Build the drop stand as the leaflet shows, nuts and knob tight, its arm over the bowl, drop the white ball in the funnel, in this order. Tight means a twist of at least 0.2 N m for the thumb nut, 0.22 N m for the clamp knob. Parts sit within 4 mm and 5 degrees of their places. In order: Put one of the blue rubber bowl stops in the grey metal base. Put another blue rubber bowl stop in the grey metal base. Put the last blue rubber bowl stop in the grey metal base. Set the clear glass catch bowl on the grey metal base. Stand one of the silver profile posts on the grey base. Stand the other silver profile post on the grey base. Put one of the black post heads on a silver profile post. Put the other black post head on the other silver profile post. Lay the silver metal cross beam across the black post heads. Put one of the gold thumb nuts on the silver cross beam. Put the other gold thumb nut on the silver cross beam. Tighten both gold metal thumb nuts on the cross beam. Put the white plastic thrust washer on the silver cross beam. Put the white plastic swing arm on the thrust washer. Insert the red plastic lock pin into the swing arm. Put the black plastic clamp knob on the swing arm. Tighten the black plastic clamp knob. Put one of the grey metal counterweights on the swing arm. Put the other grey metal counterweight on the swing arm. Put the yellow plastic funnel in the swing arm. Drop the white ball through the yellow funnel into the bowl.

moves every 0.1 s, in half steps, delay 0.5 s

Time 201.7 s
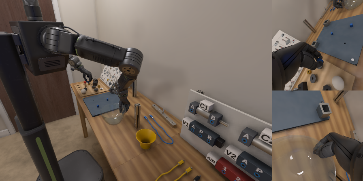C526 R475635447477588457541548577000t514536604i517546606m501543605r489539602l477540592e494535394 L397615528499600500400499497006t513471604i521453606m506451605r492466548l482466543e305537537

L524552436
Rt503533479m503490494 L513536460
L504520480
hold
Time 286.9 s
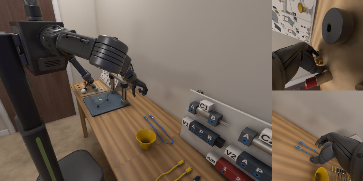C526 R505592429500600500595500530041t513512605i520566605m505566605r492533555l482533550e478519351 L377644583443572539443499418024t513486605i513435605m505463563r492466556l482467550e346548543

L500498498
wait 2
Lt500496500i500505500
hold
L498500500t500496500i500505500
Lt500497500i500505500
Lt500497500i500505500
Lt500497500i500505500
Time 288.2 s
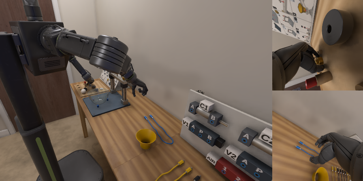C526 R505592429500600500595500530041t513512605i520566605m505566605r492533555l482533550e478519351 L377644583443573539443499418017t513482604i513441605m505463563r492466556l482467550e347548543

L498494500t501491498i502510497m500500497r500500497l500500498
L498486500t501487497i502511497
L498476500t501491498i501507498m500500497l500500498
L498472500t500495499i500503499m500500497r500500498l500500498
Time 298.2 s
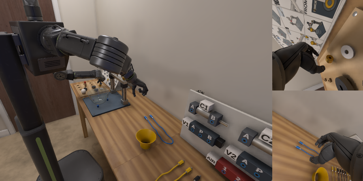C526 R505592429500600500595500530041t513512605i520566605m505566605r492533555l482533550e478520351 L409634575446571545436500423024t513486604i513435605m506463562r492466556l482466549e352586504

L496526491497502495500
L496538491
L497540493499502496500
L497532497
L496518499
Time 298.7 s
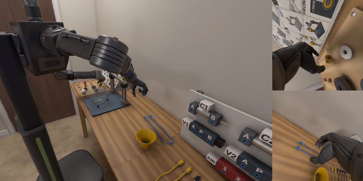C526 R505592429500600500595500530041t513512605i520566605m505566605r492533555l482533550e478520351 L409635575446571545436500423024t513486604i513435605m506463562r492466556l482466549e352586504

hold
L498502500
hold
hold
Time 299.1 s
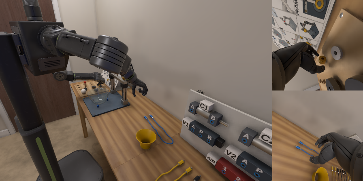C526 R505592429500600500595500530041t513512605i520566605m505566605r492533555l482533550e478520351 L409640574448572545435501424024t513486604i513435605m506463562r492466556l482466549e352587503

hold
Lt500496500i500505500l501501501
hold
Lt500496500i500505500
Lt500497500i500505500
Lt500497500i500505500
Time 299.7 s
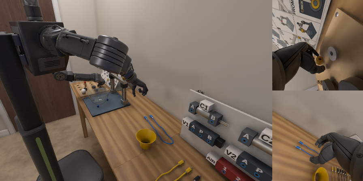C526 R505592429500600500595500530041t513512605i520566605m505566605r492533555l482533550e478520351 L409642574448573545435501424024t513486604i513435605m506463562r492466556l482466549e352587503

Lt499497500i500505500
Lt499497500i500506500
Lt499497500i500506500
Lt500499500i500503499
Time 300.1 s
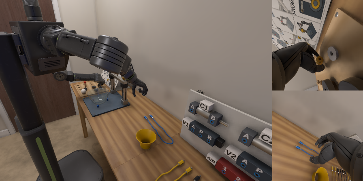C526 R505592429500600500595500530041t513512605i520566605m505566605r492533555l482533550e478520351 L409642574448573545435501424017t513482604i513440605m506463562r492466556l482467550e353587503

Lt501494499i501506498m500500499r500500499l500500499
Lt502489497i502510496m500500497r500500497l500500498
Lt502487497i502511497
Lt501487497i502512497m500500497l501500498
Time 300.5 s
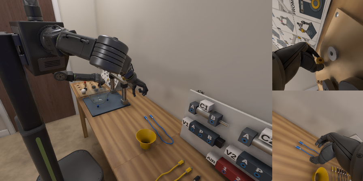C526 R505592429500600500595500530041t513512605i520566605m505566605r492533555l482533550e478520351 L409642574448573545435501424013t513479604i513445606m506463562r492466556l482467550e353587503

Lm500500497r500500498l501500498
L498494500i501512496r500500498
L498486500m500500497r500500498l500500498
L498478500
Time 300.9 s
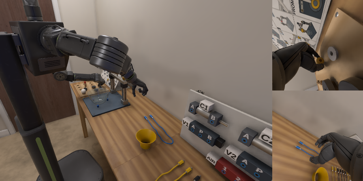C526 R505592429500600500595500530041t513512605i520566605m505566605r492533555l482533550e478520351 L409642574448573545435501424011t513479604i513447605m506463560r492466554l482467549e352587503

L498472500m500500498r500500498l500500498
L496476499m500500498r500500498
L496482499
hold
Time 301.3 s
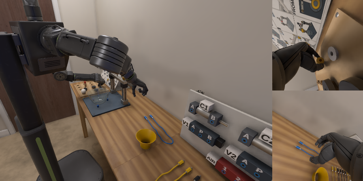C526 R505592429500600500595500530041t513512605i520566605m505566605r492533555l482533550e478520351 L409642574448573545435501424011t513478604i513447606m506463557r492467552l483467547e352587503

Lm500499499r500499499l500499499
hold
hold
L500500500e496492520
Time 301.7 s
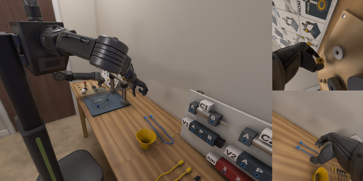C526 R505592429500600500595500530041t513512605i520566605m505566605r492533555l482533550e478520351 L409638574448573545435501424011t513478604i513447605m506463554r492467550l482467545e351587503

Lr500499499l500499499e488480545
Le483466568
Le483458578
L496498501e486452581
Lr499499499e493448578
Le502444574
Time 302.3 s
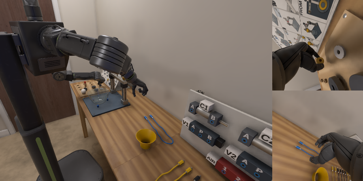C526 R505592429500600500595500530041t513512605i520566605m505566605r492533555l482533550e478520351 L409638573448573545435501424012t513478604i513447605m506462553r492466549l482466544e351587503

Le509442570
Le516440565
Le522440560
Le529438553
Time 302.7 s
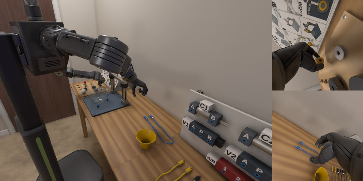C526 R505592429500600500595500530041t513512605i520566605m505566605r492533555l482533550e479519351 L409638573448572546435502424012t513478604i513447605m506462553r492465548l482465543e348581514

L498496500497498497500e527442545
L501486496495498495500e515456534
L508474490488498489500
L517456479482496480500
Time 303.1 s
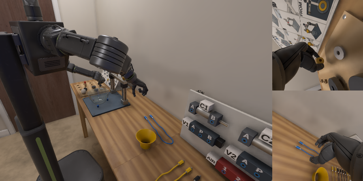C526 R505592429500600500595500530041t513512605i520566605m505566605r492533555l482533550e478519351 L409638573449572546435502424012t513478604i513447605m506462553r491464547l482465543e349572526

L526440473475494472500
L532426468473494465500
L536420467469494463500
L538420465470494461500
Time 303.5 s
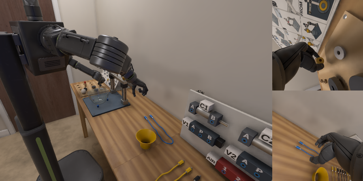C526 R505592429500600500595500530041t513512605i520566605m505566605r492533555l482533550e478519351 L409637573449573545435502424012t513478604i513447605m506462553r491464547l482465543e352563534

L538422465468494460500e472472516
L539422463470492461500e472472514
L537422463470492461500e475474513
L537422461470492459500
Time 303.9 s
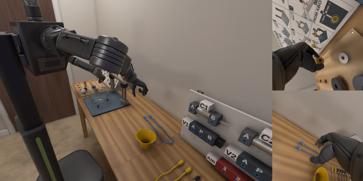C526 R505592429500600500595500530041t513512605i520566605m505566605r492533555l482533550e478520351 L413629569459584535437502422012t513478604i513447605m506462553r491464547l482465543e348559537

L537422463470494459500
L537422463471494457500
L534422465471494457500
L534424465473494457500
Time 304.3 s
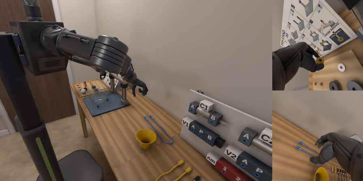C526 R505592429500600500595500530041t513512605i520566605m505566605r492533555l482533550e478519351 L419619564475595520440501420012t513478604i513447605m506462553r491464547l482465543e343554540

L534426465472494459500
L535428463473494457500
L533428462473494457500
L533428460474494458500
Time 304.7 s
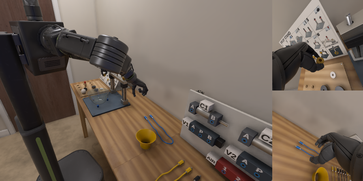C526 R505592429500600500595500530041t513512605i520566605m505566605r492533555l482533550e479519351 L426607557497600503444501417012t513478604i513447605m506462553r491464547l482465543e338551542

L535432461474492458500
L537446461475492456500
L535466463476494458500
L529496470479496463500
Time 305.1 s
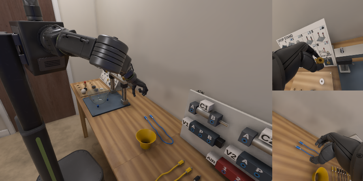C526 R505592429500600500595500530041t513512605i520566605m505566605r492533555l482533550e479519351 L434593550523596486447501415012t513478604i513447605m506462553r491464547l482465543e335550542

L521516478484496470500
L513526487
L506522493494498489500
hold
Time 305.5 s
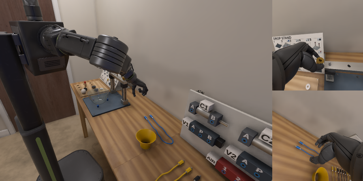C526 R505592429500600500595500530041t513512605i520566605m505566605r492533555l482533550e479519351 L441581543546585474451500413012t513478604i513447605m506462553r491464547l482465543e333551541

hold
hold
hold
L498502500501500494500
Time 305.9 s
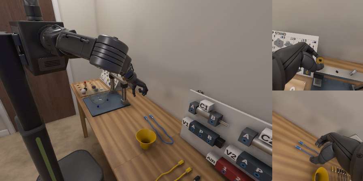C526 R505592429500600500595500530041t513512605i520566605m505566605r492533555l482533550e479519351 L446581539560573468453500412012t513478604i513447605m506462553r491464547l482465543e333557538

L498506502500500490500
L496510501500500490500
L496510501500500492500
L496510499
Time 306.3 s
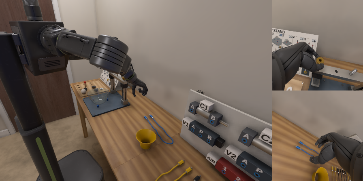C526 R505592429500600500595500530041t513512605i520566605m505566605r492533555l482533550e479519351 L446583539563571467453500412012t513478604i513447605m506462553r491464547l482465543e332558537

L498512500
L498512498
L498514500
L498514498
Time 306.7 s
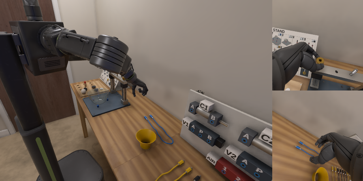C526 R505592429500600500595500530041t513512605i520566605m505566605r492533555l482533550e479519351 L447585539566568467453502412012t513478604i513447605m506462553r491464547l482465543e331559536

L498512498
hold
hold
hold
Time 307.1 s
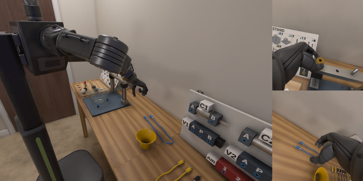C526 R505592429500600500595500530041t513512605i520566605m505566605r492533555l482533550e479519351 L447586539566567467453503412012t513478604i513447605m506462553r491464547l482465543e331561535

Lt500494499i501506499
Lt499500500i500501500
Lt500501500i500499500
Lt500502500i500499500
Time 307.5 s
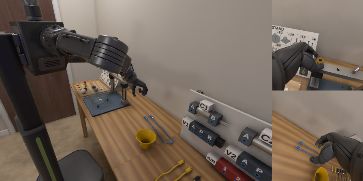C526 R505592429500600500595500530041t513512605i520566605m505566605r492533555l482533550e479519351 L447588539566567467453503412011t513478604i513447605m506462553r491464547l482465543e331561534

Lt500502500i500498500
L498498500t500503500i500498500
Lt500507500i500491499m500501503r500500502l500500502
Lt500505500i500492499m500500505r500501503l500501503
Lt500503500i500495500m499500505r500501506l501502505
Lm499500505r500501505
L498496500m500501504r500500503l500500503
L498488500m500501504r500500502l500500501
L498482500l500500501
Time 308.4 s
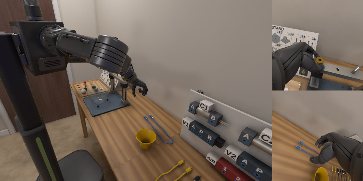C526 R505592429500600500595500530041t513512605i520566605m505566605r492533555l482533550e479519351 L447589539566567467453503412018t513483604i512441606m506462553r491464547l482465543e331562534

L498478498
L498482498r500500501l501500501
hold
L498494500
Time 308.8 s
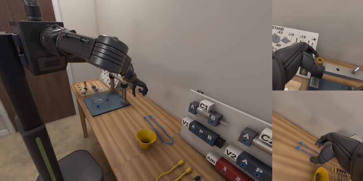C526 R505592429500600500595500530041t513512605i520566605m505566605r492533555l482533550e479519351 L447588539566567467453503412024t513486604i512436606m505463560r491466553l482467548e331561534

Lr500501501
hold
L496498499
hold
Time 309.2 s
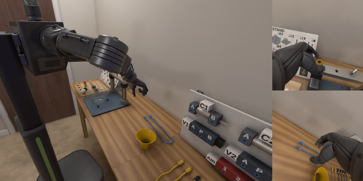C526 R505592429500600500595500530041t513512605i520566605m505566605r492533555l482533550e479519351 L447586539566567467453503412024t513486604i513436606m505464562r491466554l482467549e331561535

Lt500502501i501496501m500500504
Lt500510501i501488501m499496518
Lt500518500i504483500m499477536
Lt500521498i506481498m499456537
Li505487498m501456523
Lt500508498i504492498m501468506
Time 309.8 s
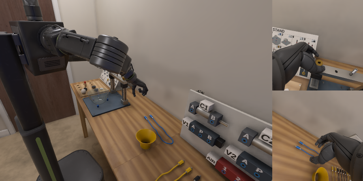C526 R505592429500600500595500530041t513512605i520566605m505566605r492533555l482533550e479519351 L447585539566567467453503412024t513486605i513436606m505464563r491467556l482467550e331560535

Lm501484500
hold
hold
R495498503500494500500t500504500i500497500m500497500 L498498500502496502500t500492502i500503501m500504500
